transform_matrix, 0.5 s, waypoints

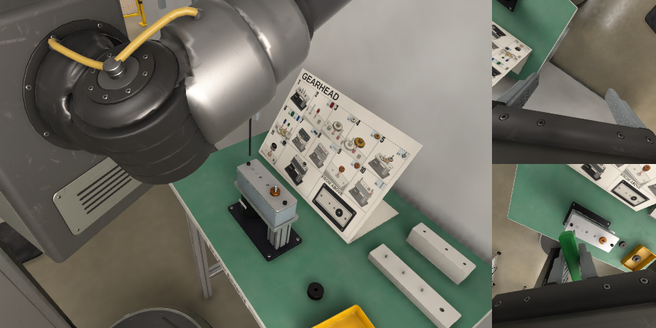R 418 -146 1144, -1 0 -100, 28 -96 0, 17. L 583 188 1256, 0 0 -100, 0 100 0, 110. Base. Camera -92 -473 1554, 61 41 -68, 55 -83 0
right matrix: 0.960 0.279 -0.006 0.418 0.279 -0.960 0.000 -0.146 -0.006 -0.002 -1.000 1.144; gripper: 0.017
left matrix: -1.000 0.000 0.000 0.583 0.000 1.000 0.000 0.188 0.000 0.000 -1.000 1.256; gripper: 0.110
base: 0.000 0.000 0.000

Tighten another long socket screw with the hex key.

right matrix: 0.960 0.280 -0.003 0.421 0.280 -0.960 0.003 -0.137 -0.002 -0.004 -1.000 1.122; gripper: 0.000
left matrix: -1.000 0.000 0.000 0.582 0.000 1.000 0.000 0.188 0.000 0.000 -1.000 1.256
